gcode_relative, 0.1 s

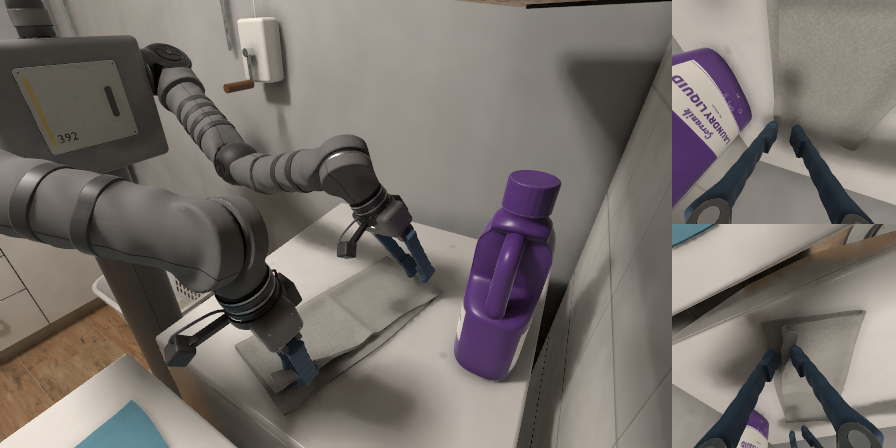R 720 -88 890, 9 26 -96, -97 23 -3, 20. L 788 186 904, 44 31 -84, -87 37 -32, 20. Camera 948 -305 1303, -50 70 -51, 83 56 -3

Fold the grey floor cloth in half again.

T1 G91 G1 X-1.0 Y-1.0 Z2.8 A-1.8 B-1.0 C3.3 S24.1
T2 G91 G1 X0.1 Y8.5 Z12.2 A-1.9 B-2.1 C-0.8 S33.8
